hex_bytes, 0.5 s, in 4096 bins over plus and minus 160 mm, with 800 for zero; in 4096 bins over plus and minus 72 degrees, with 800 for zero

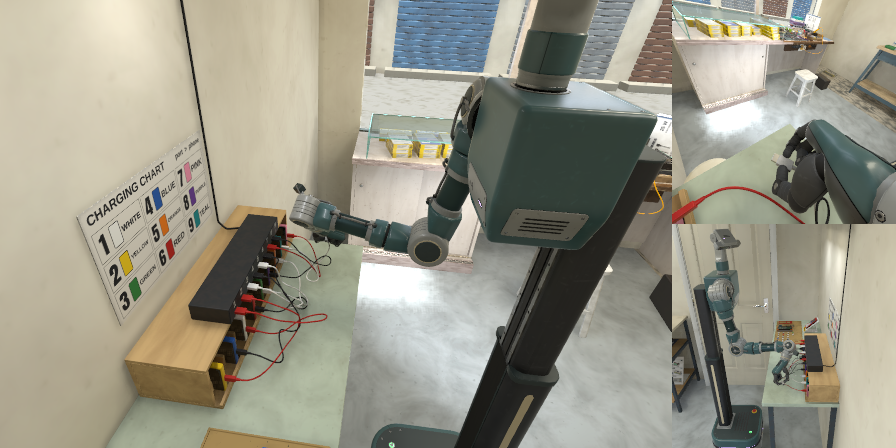R -8 666 948, -18 92 34, 91 3 41, 4, tips 18 33 106, 18 60 108, 7 45 63, -10 43 56, -22 42 51. Base. Camera 731, 2 54 84, 100 -3 0

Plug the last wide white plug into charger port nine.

86A6906DD9307EA547FFF800800800800800800800800800800800800800800800800800800
